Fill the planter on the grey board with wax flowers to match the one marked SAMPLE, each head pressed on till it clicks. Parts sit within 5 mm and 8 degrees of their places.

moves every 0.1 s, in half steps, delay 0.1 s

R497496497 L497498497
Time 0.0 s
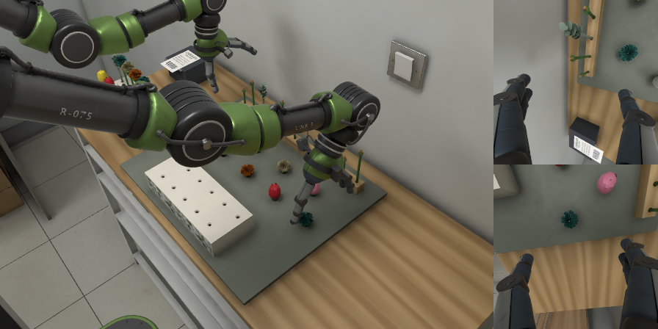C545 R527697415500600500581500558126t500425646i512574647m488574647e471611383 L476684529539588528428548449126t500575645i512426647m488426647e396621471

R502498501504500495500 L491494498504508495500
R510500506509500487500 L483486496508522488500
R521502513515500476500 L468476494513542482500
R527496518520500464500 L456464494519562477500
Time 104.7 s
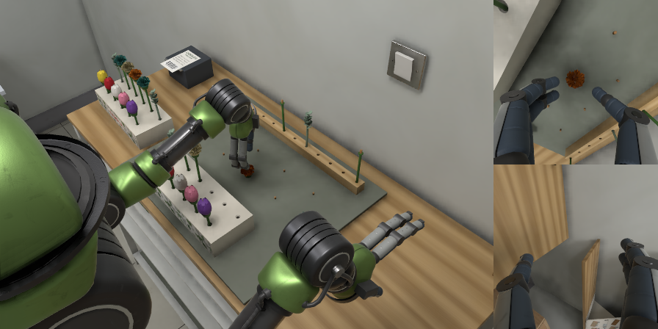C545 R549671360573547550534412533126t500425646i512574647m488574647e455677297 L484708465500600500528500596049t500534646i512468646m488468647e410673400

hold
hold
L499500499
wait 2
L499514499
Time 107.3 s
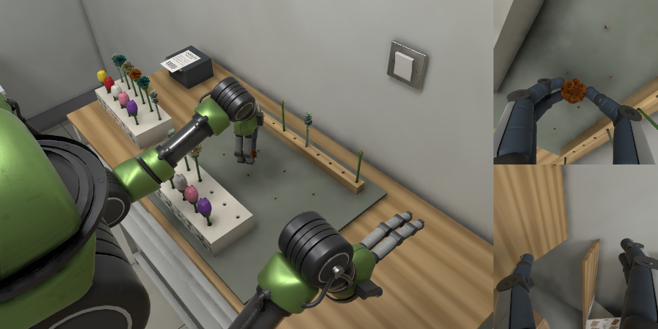C545 R549671360573547550534412533126t500425646i512574647m488574647e455677297 L489705471500600500528500596029t500522645i512476646m488476647e416670405

L559402584
L561404586
L563404585
L560406585
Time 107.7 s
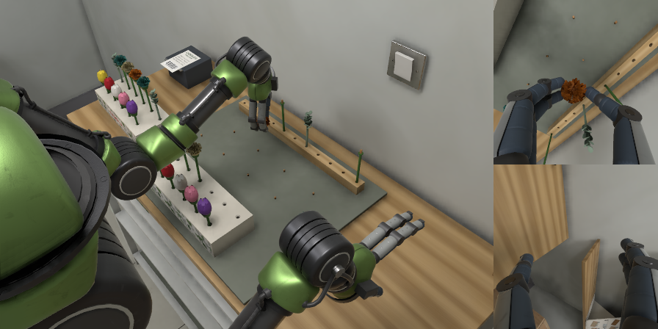C545 R549671360573547550534412533126t500425646i512574647m488574647e455677297 L499690485500600500528500596029t500522645i512476646m488476647e430660417

L559408584
L551420574
L542436557
L528456538
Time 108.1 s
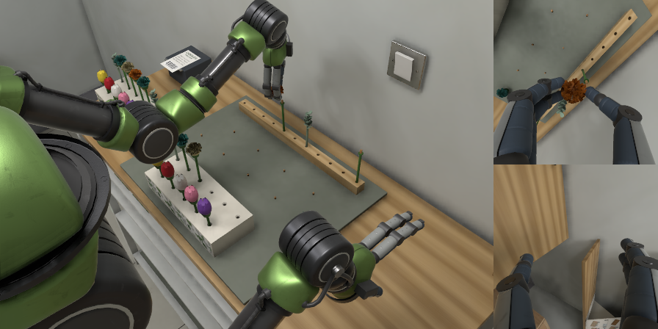C545 R549671360573547550534412533126t500425646i512574647m488574647e455677297 L508677498499600500528501596029t500522645i512476646m488476647e440648428

L515474519
hold
hold
hold
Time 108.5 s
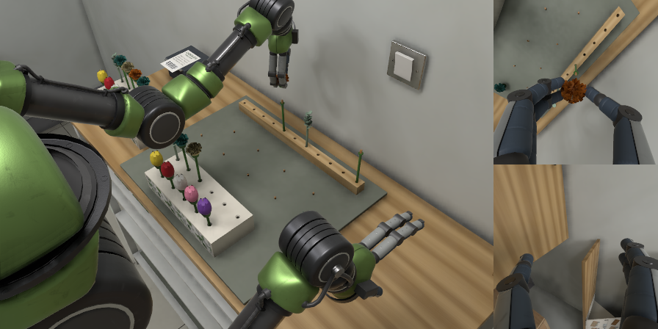C545 R549671360573547550534412533126t500425646i512574647m488574647e455677297 L510674500500600500528500596029t500522645i512476646m488476647e442645430

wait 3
L496512502
L496526504
L494540503t500487496i500513496
L496546502
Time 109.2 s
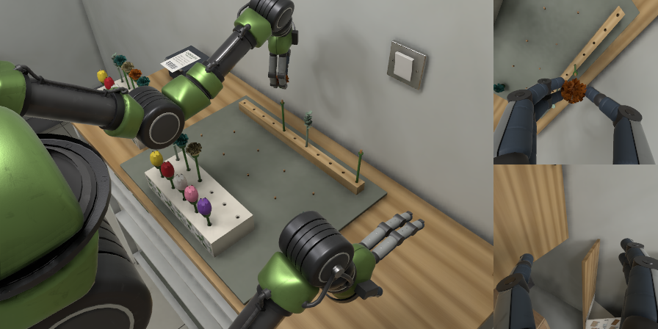C545 R549671360573547550534412533126t500425646i512574647m488574647e455677297 L510676501500600500528500596029t500522645i512476646m488476647e442645430

L499546499
L499542499
L499536499
L499530499
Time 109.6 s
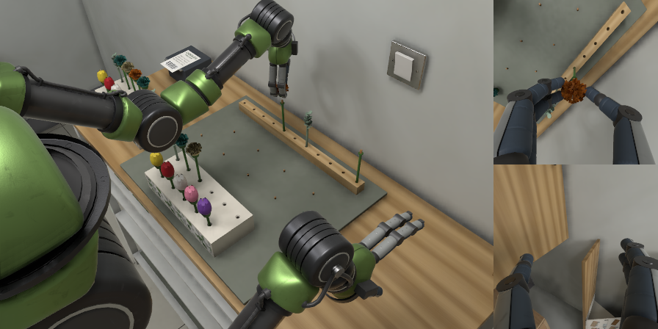C545 R549671360573547550534412533126t500425646i512574647m488574647e455677297 L510684501500600500528500596029t500522645i512476646m488476646e440647429

L498530496
L500528494
L501520496
hold
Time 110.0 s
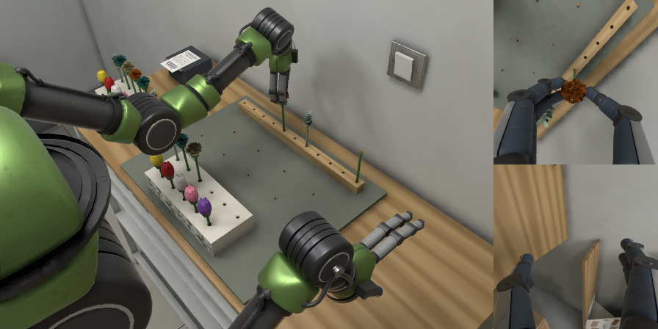C545 R549671360573547550534412533126t500425646i512574647m488574647e455677297 L510688501500600500528500596029t500522645i512476646m488476646e440648428

hold
hold
hold
L497488500
L496468499
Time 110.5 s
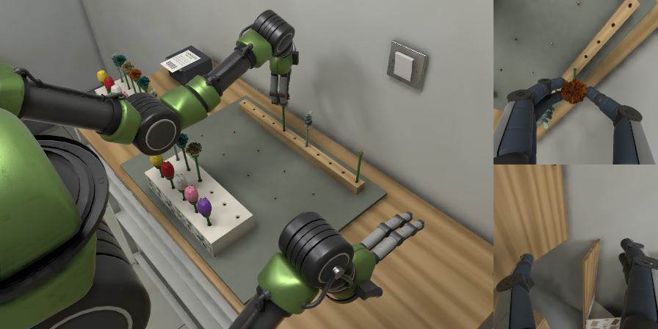C545 R549671360573547550534412533126t500425646i512574647m488574647e455677297 L510689501500600500528500596029t500522645i512476646m488476646e440647429

L496442499
L494420494
L483404478
L469402457
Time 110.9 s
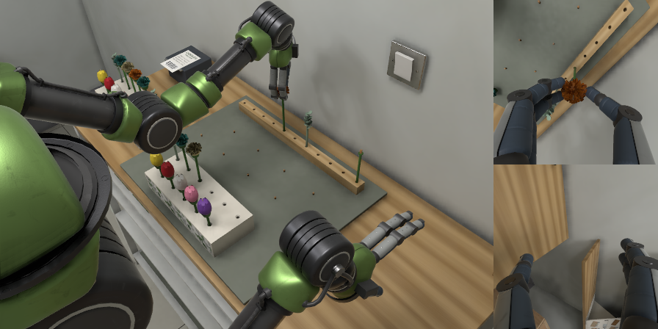C545 R549671360573547550534412533126t500425646i512574647m488574647e455677297 L510680501500600500528500596029t500523645i512476646m488476646e441647429

L450418430
L434440410
L424468394
L420486387
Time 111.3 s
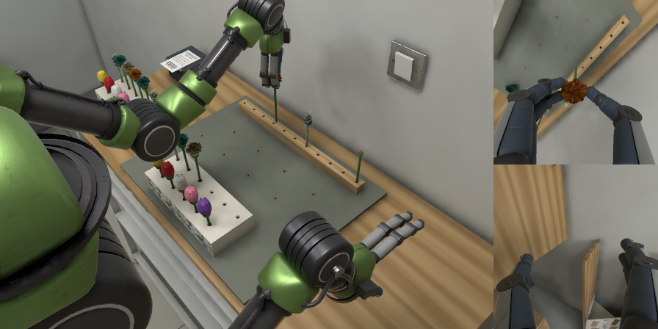C545 R549671360573547550534412533126t500425646i512574647m488574647e455677297 L502668490501600501528499596029t500523645i512476646m488476646e436654423

L418498386
L417504385
L417506385
L417506385
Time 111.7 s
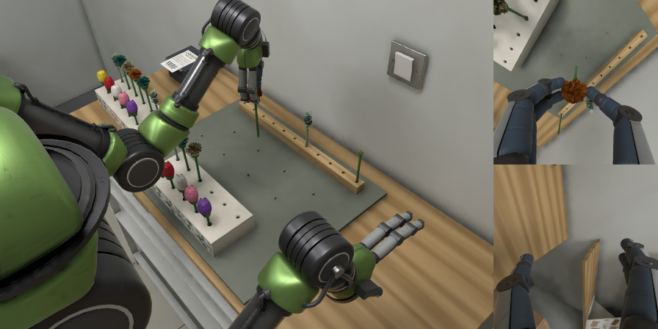C545 R549671360573547550534412533126t500425646i512574647m488574647e455677297 L490667472501600501528499596029t500523645i512476646m488476646e427664412

L417506385
L418506386
L418506389
L423506396
